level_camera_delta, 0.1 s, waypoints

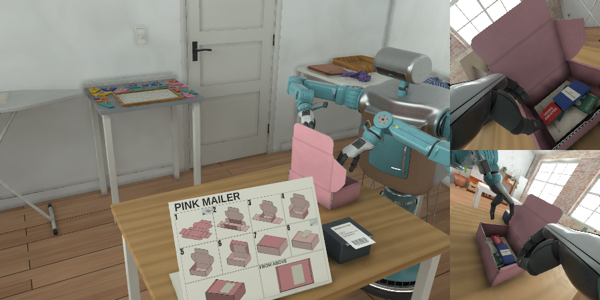R 372 648 1560, 17 92 -36, -31 -30 -90, 0, tips 16 41 122, 21 53 123, 4 56 124. L 454 674 1343, -12 99 12, 88 5 48, 49, tips 15 -14 124, 21 -79 126, 4 -79 125. Base. Camera 801, 1 41 91, 100 -1 0

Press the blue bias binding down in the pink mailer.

R509504492509492514502t499494502i500506502m500502501 L508493474512508512501t500500500i500500500m500501500 B500500500
